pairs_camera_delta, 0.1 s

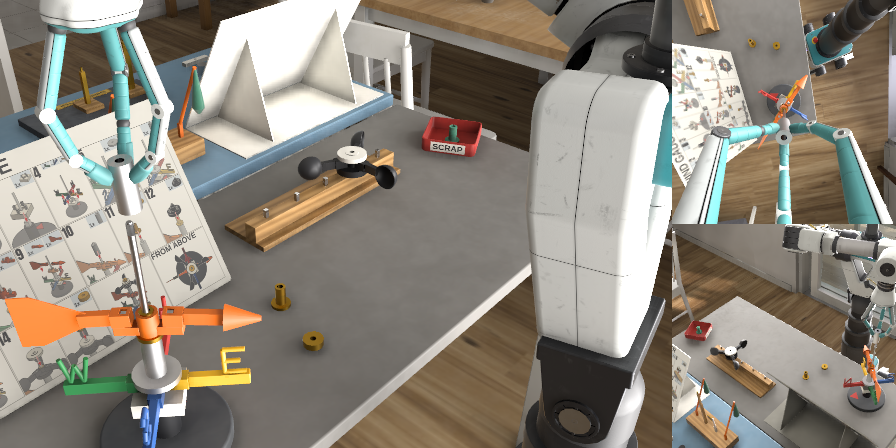R -202 -53 709, 1 83 55, 9 55 -83, 17, tips 0 -14 198, 12 8 199, -14 8 199. Base. Camera 1462, 0 -83 -55

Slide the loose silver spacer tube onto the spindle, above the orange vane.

position x=-2 y=+8 z=+2 rotation rx=-0.2 ry=-0.1 rz=+0.3 grip=-15 thumb thumb_x=+0 thumb_y=+11 thumb_z=-3 index index_x=-16 index_y=-8 index_z=-6 middle middle_x=+18 middle_y=-10 middle_z=-8 | base forward=+0 left=+0 turn_left=+0.0
